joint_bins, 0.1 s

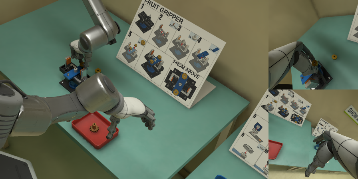R joints -8 112 -26 134 32 -31 81, 471 -457 256, 0 0 -100, 100 0 0, 104, tips 9 -10 133, 25 112 135, 7 113 135, -11 113 131. L joints 95 10 -119 72 -77 84 -9, 520 18 99, 0 1 -100, 10 -100 -1, 13, tips 15 -30 134, 17 -71 136, 7 -49 68, -11 -46 60. Torso joints 824. Base. Camera 93 -1075 1132, 38 60 -70, 89 -45 9

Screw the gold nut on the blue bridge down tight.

128 128 128 128 128 128 128 255 128 128 128 128 128 128 128 128 128 128 128 128 122 131 132 117 144 134 148 38 128 128 128 128 128 128 128 128 128 128 128 128 128 128 128 128
